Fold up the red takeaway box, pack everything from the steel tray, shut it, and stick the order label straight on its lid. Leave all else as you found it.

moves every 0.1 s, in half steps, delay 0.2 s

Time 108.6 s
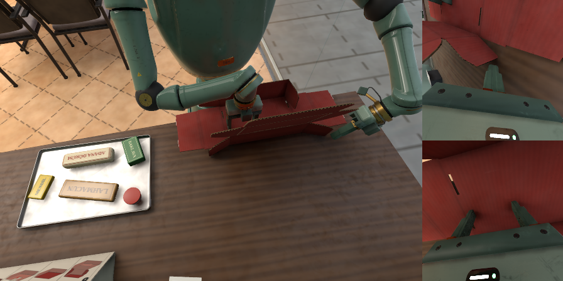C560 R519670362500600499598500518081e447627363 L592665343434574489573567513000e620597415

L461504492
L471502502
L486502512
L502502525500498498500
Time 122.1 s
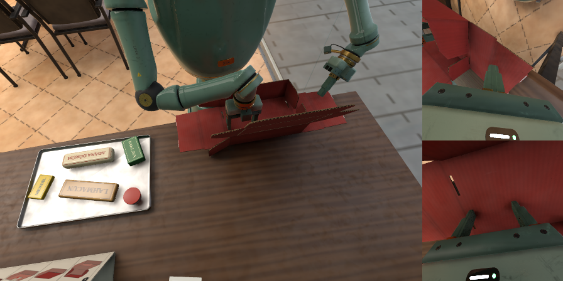C560 R518670362500600500598500518081e447627363 L594663389451576456579559514000e615598482

L499498494
L499498490
L501496482
L499496478
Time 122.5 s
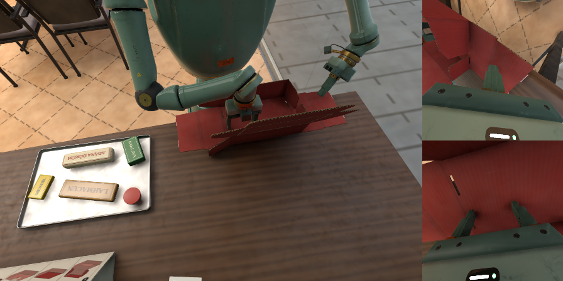C560 R518670362500600500598500518081e447627363 L594663388451576456579559514000e615598480

L500496476
L499496478
L499496482
L498496488
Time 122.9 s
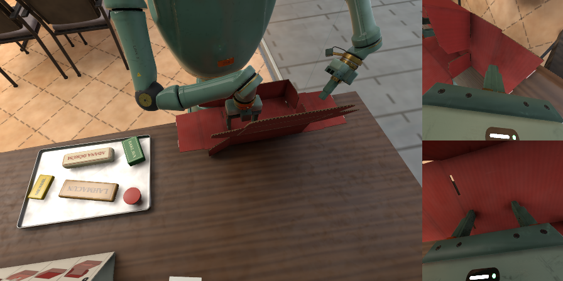C560 R518670362500600500598500518081e447627363 L594663384451576456579559514000e617599476

L499498494
hold
L500500500
hold
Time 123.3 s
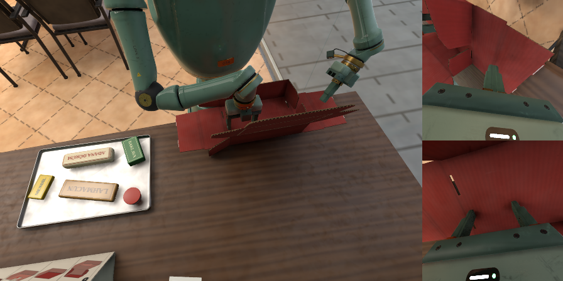C560 R518670362500600500598500518081e447627363 L594662381451576456579559514000e618600475

hold
Le475532506
Le450562511
Le438572507
Le436570499
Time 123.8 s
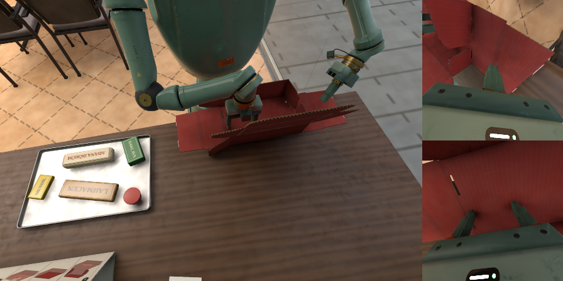C560 R518670362500600500598500518081e447627363 L594662381451575456579559514000e612606476

Le433568490
Le432564484
Le431560476
Le430556467
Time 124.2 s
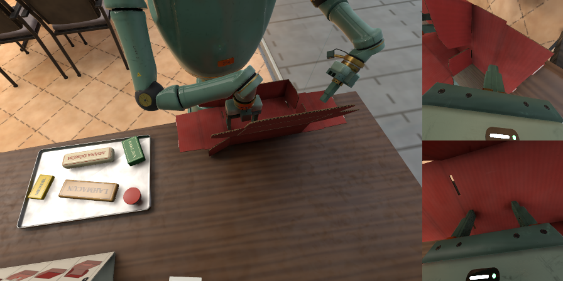C560 R518670362500600500598500518081e447627363 L594662381451575456579559514000e602617475

Le433550464
Le455532473
hold
hold
